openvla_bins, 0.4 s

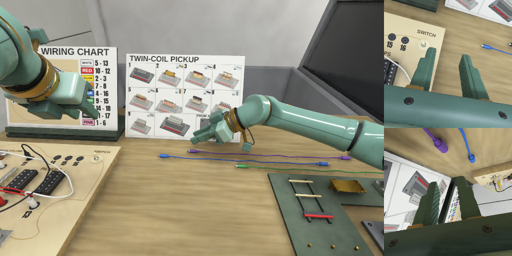R 13 28 591, -79 36 50, -26 54 -80, 24. L -236 -32 408, 2 31 95, 100 2 -3, 32. Base. Head -14 34. Camera 418, 0 -83 -56

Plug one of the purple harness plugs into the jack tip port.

127 133 131 128 128 128 56 128 128 128 128 128 128 75 128 128 128 128 128
